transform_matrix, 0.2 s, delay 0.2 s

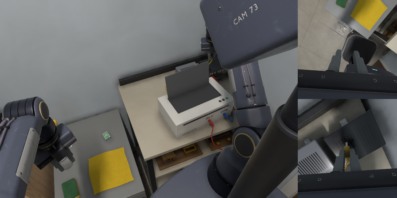R 555 -522 126, 6 -15 -99, -63 -77 8, 11. L 333 298 268, -2 1 -100, 26 -97 -1, 27. Base. Camera -61 205 825, 60 -32 -74, -54 -83 -9
right matrix: 0.772 -0.632 0.063 0.555 -0.619 -0.771 -0.150 -0.522 0.143 0.077 -0.987 0.126; gripper: 0.011
left matrix: 0.965 0.262 -0.018 0.333 0.262 -0.965 0.008 0.298 -0.015 -0.013 -1.000 0.268; gripper: 0.027
base: 0.000 0.000 0.000

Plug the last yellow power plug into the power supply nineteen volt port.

right matrix: 0.868 -0.489 0.084 0.513 -0.456 -0.853 -0.254 -0.557 0.196 0.182 -0.964 0.124; gripper: 0.000
left matrix: 0.965 0.262 -0.017 0.333 0.262 -0.965 0.008 0.298 -0.015 -0.012 -1.000 0.268
